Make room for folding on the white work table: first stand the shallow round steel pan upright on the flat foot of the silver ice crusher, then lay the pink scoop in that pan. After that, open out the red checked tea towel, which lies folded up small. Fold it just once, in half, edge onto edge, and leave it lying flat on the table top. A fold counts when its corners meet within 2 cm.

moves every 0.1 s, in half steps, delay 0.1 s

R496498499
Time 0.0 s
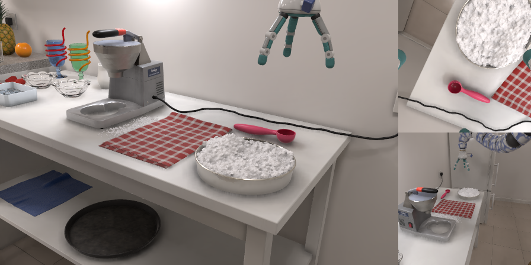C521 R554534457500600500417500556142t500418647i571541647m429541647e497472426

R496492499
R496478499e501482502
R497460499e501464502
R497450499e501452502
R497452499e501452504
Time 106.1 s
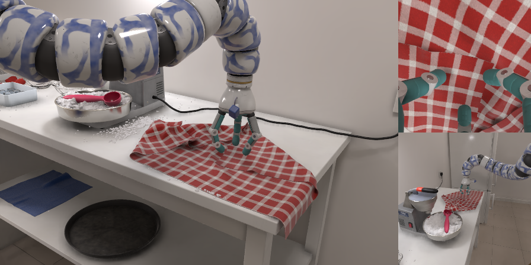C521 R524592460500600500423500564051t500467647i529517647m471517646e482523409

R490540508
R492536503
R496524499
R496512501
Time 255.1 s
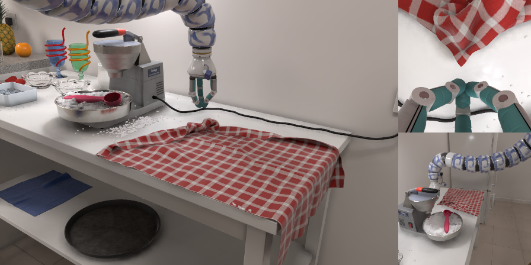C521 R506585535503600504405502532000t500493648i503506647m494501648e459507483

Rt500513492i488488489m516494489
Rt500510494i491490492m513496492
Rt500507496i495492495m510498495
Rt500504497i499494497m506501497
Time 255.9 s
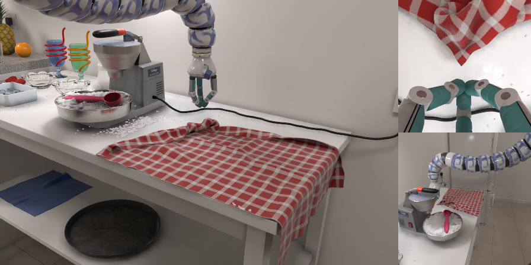C521 R506586534503600504405502532000t500492646i505505646m493503647e459507483

R511538477495500504500
R509544476494500506500i497496498m505499498
R504542482
R502536489
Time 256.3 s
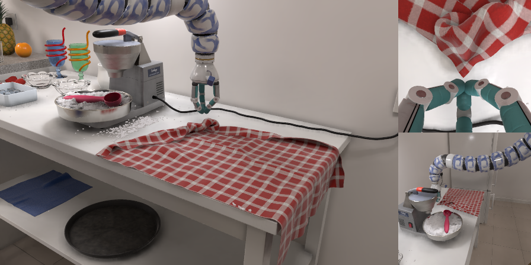C521 R508592531501600501405501532000t500492647i505505646m493503647e465509481

R501530496
R499526498
R497518499i498496498
hold
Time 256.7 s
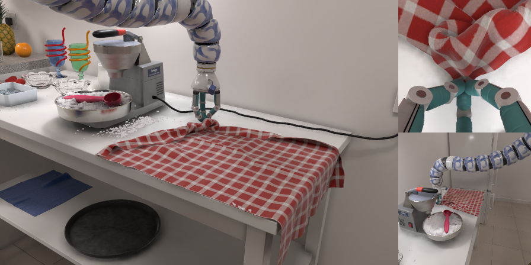C521 R508597530500600500405500532000t500492647i506505646m493503647e467511480

R497502499t500517491i481486486m521490486
Rt500527482i468479471m533483471
Rt500532475i462477460m539479460
Rt500532475
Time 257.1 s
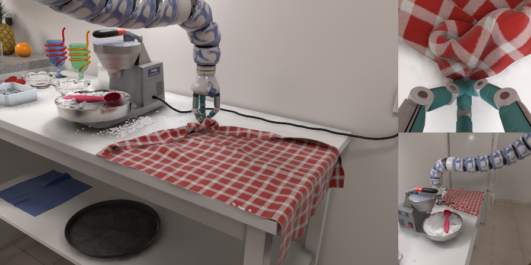C521 R508598530500600501405500532000t500494646i504503646m494503646e467511480

R496500506i462477460
R488500521m539479460
R480500539t500532476m539478460
R472500552
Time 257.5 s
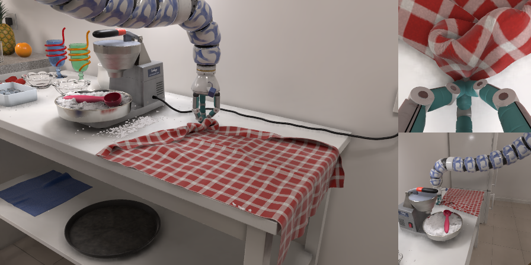C521 R508598532500600500405500532000t500495646i504503646m494502646e468510482

R467500558
R468500560t500534475i461477459m540478459
R470500559
R470500555
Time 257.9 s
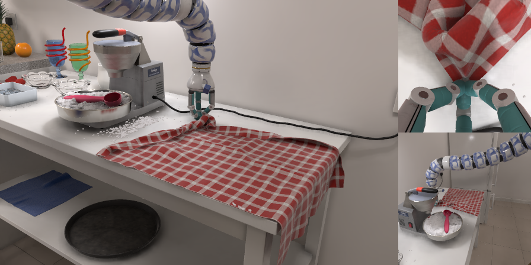C521 R504598541500600500405500532000t500495647i504503647m494502647e469506488

R475500545
R481500530
hold
hold
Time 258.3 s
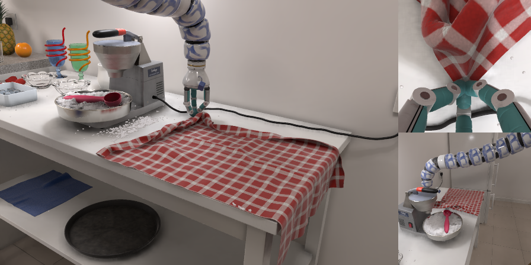C521 R501598548500600500405500532000t500495647i504504647m494502647e470503493

hold
hold
hold
R495490498t500529478i466478464m536480464
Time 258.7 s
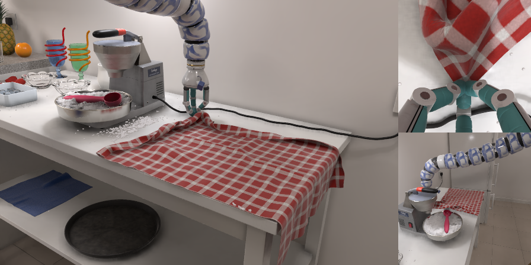C521 R500598548500600500405500532000t500495647i504504647m494502647e470503493

R495480493t500508491i486490485m516492485
R498472488t500483499i513506498m489508498
R500470481t500475500i524513500m479514500
R498474475t500477502
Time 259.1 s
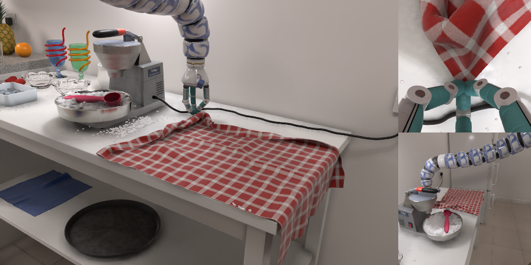C521 R500594547500600501405500532018t500480646i513508645m486507645e468503491

R500478470
R503478472m494503500e488506477
R504480469e488508479
R502482470
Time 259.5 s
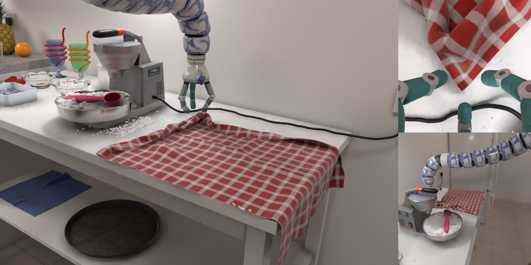C521 R501591543501600501405500532048t500468647i528516647m473515646e466504487

R502484468
R501486478
hold
hold
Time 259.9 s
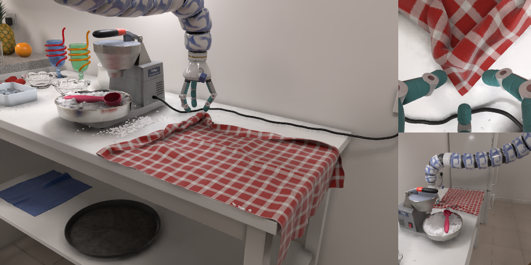C521 R502589538500600501405500532048t500468647i528516647m472516646e464505484

hold
hold
hold
hold
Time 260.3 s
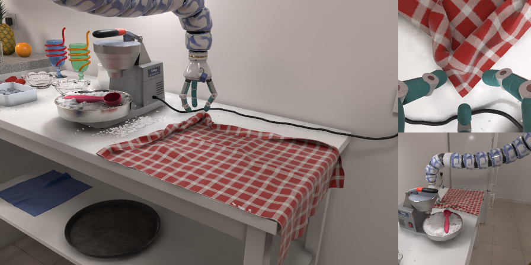C521 R502589538500600500405500532048t500468647i528516647m472516646e464505484

hold
hold
hold
hold
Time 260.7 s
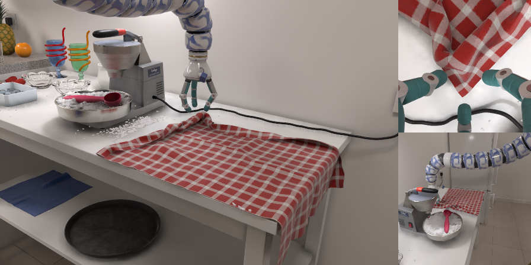C521 R502589538500600500405500532048t500468647i528516647m472516646e464504484

R496498499
hold
hold
hold
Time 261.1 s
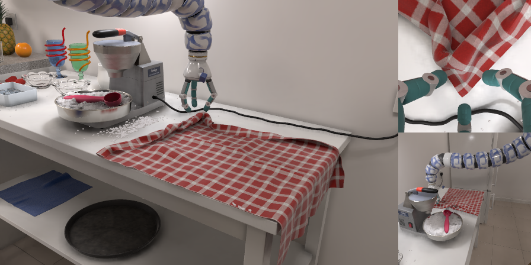C521 R502589538500600500405500532048t500468647i528516647m472516646e464505484

hold
hold
hold
hold
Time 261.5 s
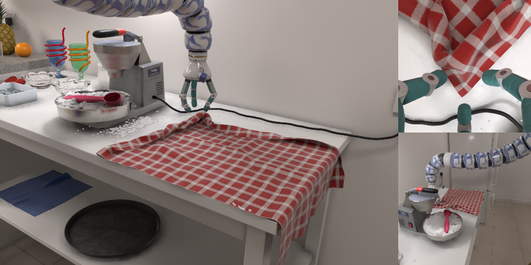C521 R502589538500600500405500532048t500468647i528516647m472516646e464505484

hold
hold
hold
hold
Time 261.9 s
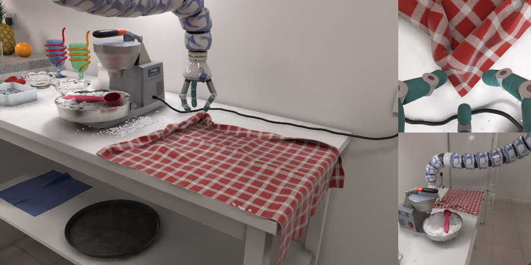C521 R502589538500600501405500532048t500468647i528516647m472516646e464505484

hold
hold
R496508506500506500500
R495520510500512500500
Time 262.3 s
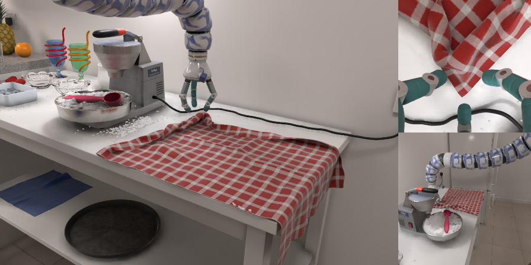C521 R502589538500600501405500532048t500468647i528516647m472516646e464505485

R496530512500514500500
R497534510499514498500
R498534505
R496532501
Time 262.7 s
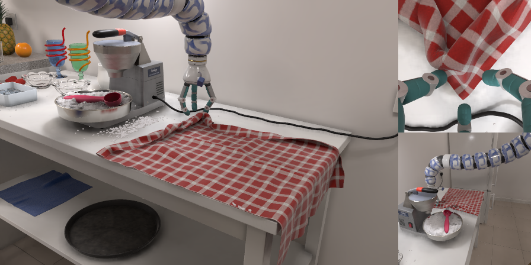C521 R501595540500600500408500540048t500468647i528516647m472516646e465507486

R497522499
hold
hold
hold
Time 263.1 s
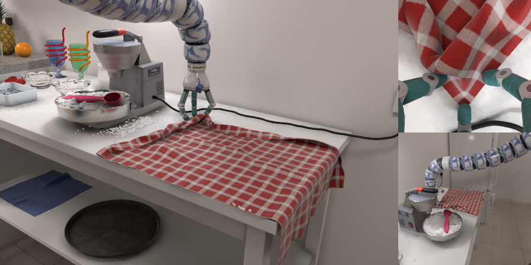C521 R501598540501600500408500540048t500468647i528516646m472516646e466508487

hold
hold
Rt500505500i496497500m504498500
hold
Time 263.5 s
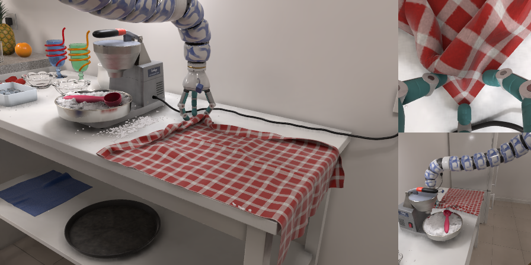C521 R501598540500600500408500540047t500469647i527516646m473515646e466508487

Rt500505500i496498500
Rt500505500i496498500m504498500
Rt500505500i496498500m504498500
Rt500505500i496498500
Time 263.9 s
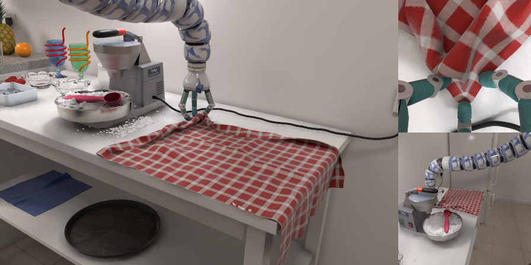C521 R501598540501600500408500540035t500476647i522513646m478513646e466508487

Rt500505500i496498500m504498500
Rt500505500i496498500m504498500
Rt500505500i496498500m504498500
Rt500505500i496498500m504498500
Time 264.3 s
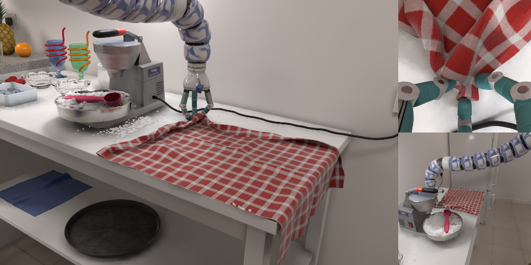C521 R501598540501600500408501540024t500482647i518511646m482511646e466508487

Rt500505500i496498500m504498500
Rt500505500i496498500m504498500
Rt500505500i496498500m504497500
Rt500505500i496497500m504497500
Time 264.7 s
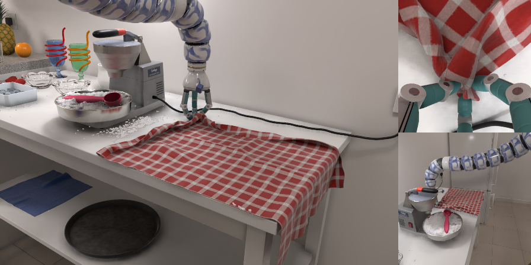C521 R501598540501600500408501540015t500488647i514509646m486509646e466508487

Rt500505500i496497500m504497500
Rt500505500i496497500m504497500
Rt500506500i496497500m505497500
Rt500507499i495497499m505497499
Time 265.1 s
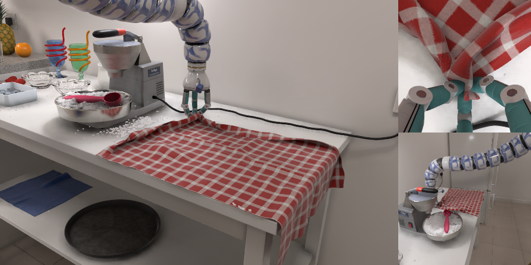C521 R501598540501600500408501540007t500492648i511507647m489507647e466508487

Rt500502499i496497499m506496499
Rt500512493i486492492m514492492
Rt500524484i471483478m528484478
Rt500534474i461477462m537479462
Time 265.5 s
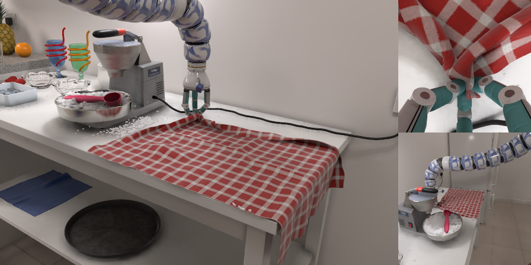C521 R501598540501600500408501540003t500494647i510506647m492505647e466508487

Rt500534473i460477460m538478461
Rt500533474i461476461m534482465
Ri462476462m534482466
hold
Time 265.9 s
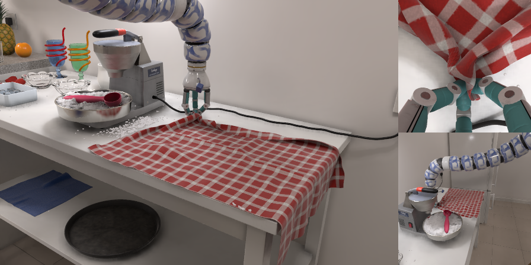C521 R501598540501600500408501540000t500495647i509507647m495502644e466508487

hold
R494490502
R493478505
R493468511502500499500
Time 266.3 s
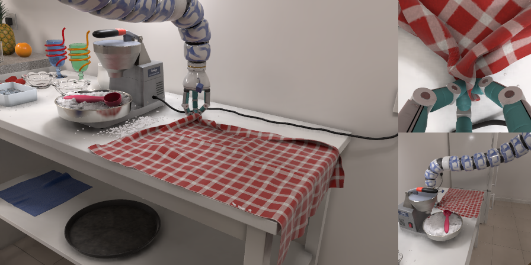C521 R501597540501600500408501540000t500495647i509507647m495502645e465508487

R493462515504500499500
R490462525507500495500
R488464532510500492500
R486468534512500492500
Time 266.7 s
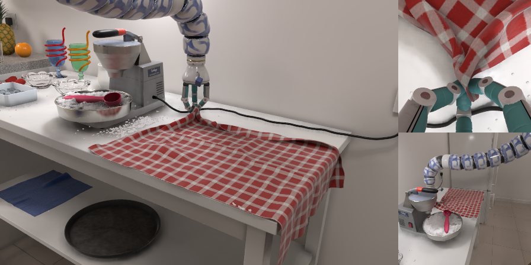C521 R500591544503600504408501540000t500495647i509507647m495502645e462506487

R488474532512500492500
R491482522
hold
R499496503501500497500
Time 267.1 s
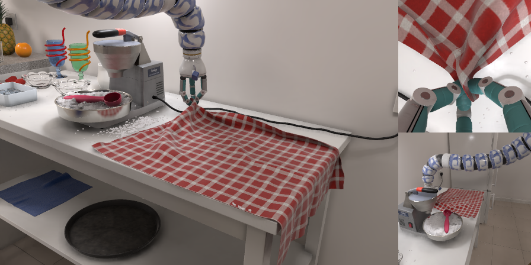C521 R499588549506599509409502540000t500495647i509507647m495502645e458506488

hold
hold
hold
hold
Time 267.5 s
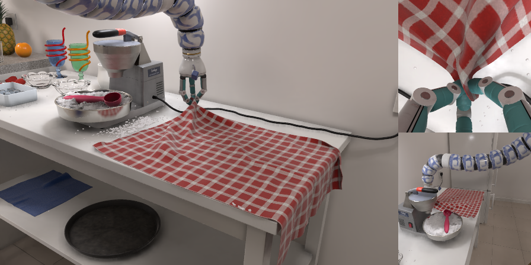C521 R499588549506599509409502540000t500495647i509507647m495502645e458506488

hold
hold
hold
hold
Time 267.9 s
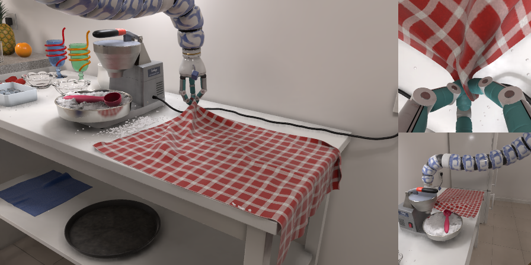C521 R499588549506599509409502540000t500495647i509507647m495502645e458506488

hold
hold
hold
hold
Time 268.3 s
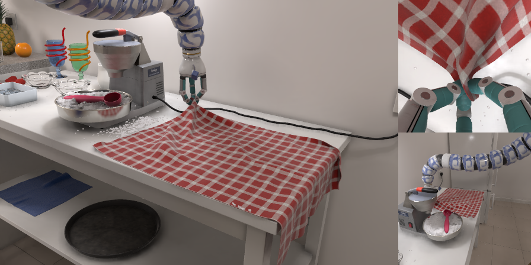C521 R499588549506599509409502540000t500495647i509507647m495502645e458506488

hold
hold
hold
hold
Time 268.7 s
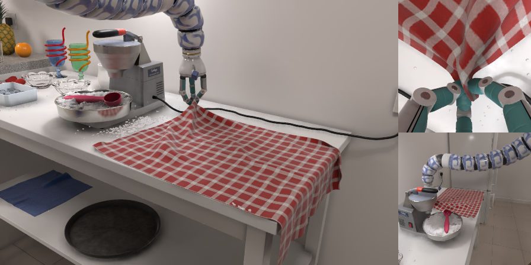C521 R499588549506599509409502540000t500495647i509507647m495502645e458506488

hold
hold
hold
hold
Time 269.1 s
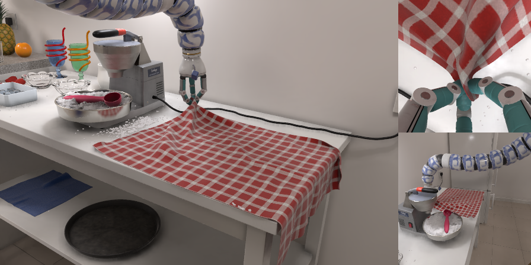C521 R499588549506599509409502540000t500495647i509507647m495502645e458506488

hold
hold
hold
hold
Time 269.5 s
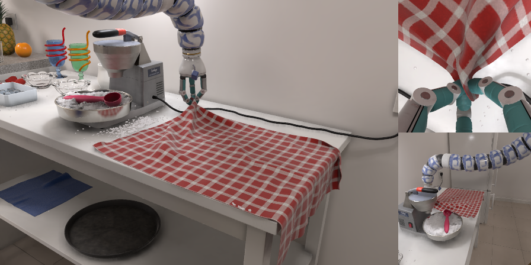C521 R499588549506599509409502540000t500495647i509507647m495502645e458506488

hold
hold
hold
hold
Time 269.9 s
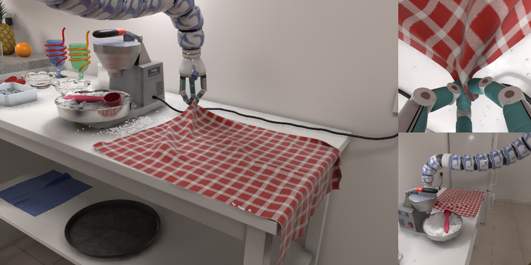C521 R499588549506599509409502540000t500495647i509507647m495502645e458506488

hold
hold
hold
hold
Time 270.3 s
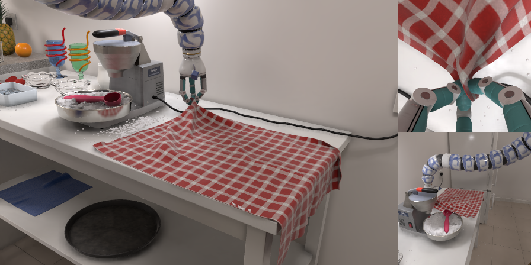C521 R499588549506599509409502540000t500495647i509507647m495502645e458506488

hold
hold
hold
hold
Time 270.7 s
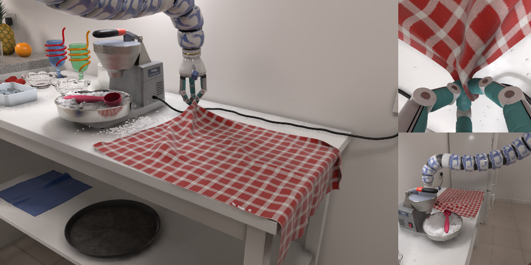C521 R499588549506599509409502540000t500495647i509507647m495502645e458506488

hold
hold
hold
hold
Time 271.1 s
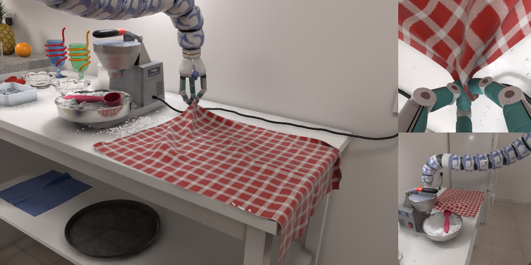C521 R499588549506599509409502540000t500495647i509507647m495502645e458506488

hold
hold
hold
hold
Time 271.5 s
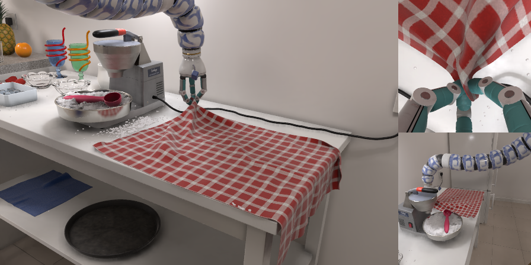C521 R499588549506599509409502540000t500495647i509507647m495502645e458506488

hold
hold
hold
hold
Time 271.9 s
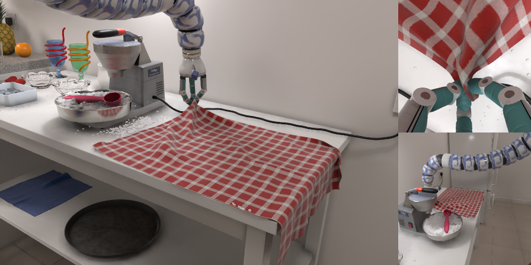C521 R499588549506599509409502540000t500495647i509507647m495502645e458506488

hold
hold
hold
hold
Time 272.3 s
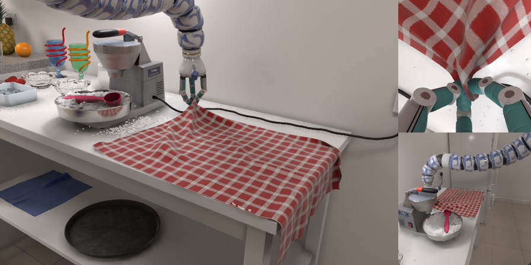C521 R499588549506599509409502540000t500495647i509507647m495502645e458506488

hold
hold
hold
hold
